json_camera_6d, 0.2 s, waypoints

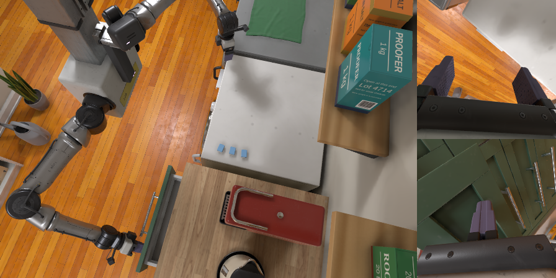R -291 482 1167, 75 46 47, -45 -15 88, 0. L 81 -434 1284, 0 34 94, 27 91 -32, 94. Base. Camera 2036, 0 -33 -94
{"right": {"position": [-0.291, 0.482, 1.167], "rotation": [-0.477, 0.874, -0.092, -0.453, -0.155, 0.878], "gripper": 0.000}, "left": {"position": [0.081, -0.434, 1.284], "rotation": [0.963, -0.256, 0.089, 0.271, 0.906, -0.325], "gripper": 0.094}, "base": [0.000, 0.000, 0.000]}

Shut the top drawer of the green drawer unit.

{"right": {"position": [-0.236, 0.493, 1.161], "rotation": [-0.470, 0.879, -0.084, -0.426, -0.142, 0.894], "gripper": 0.000}, "left": {"position": [0.081, -0.433, 1.284], "rotation": [0.963, -0.256, 0.089, 0.271, 0.906, -0.326], "gripper": 0.094}, "base": [0.000, 0.000, 0.000]}
